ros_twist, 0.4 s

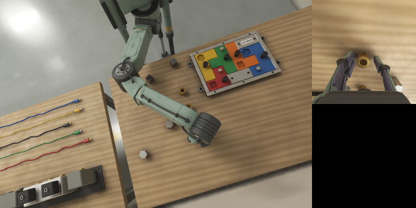R 828 -28 28, 0 0 -100, -11 -99 0, 54. Base. Camera 875 -111 769, -33 -3 -94, 38 91 -16

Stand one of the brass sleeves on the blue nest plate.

twist: {linear: {x: 0.000, y: 0.000, z: 0.000}, angular: {x: 0.00, y: 0.00, z: 0.00}}
gripper: {position: 0.001}
cmd_vel: {linear: {x: 0.000, y: 0.000}, angular: {z: 0.000}}
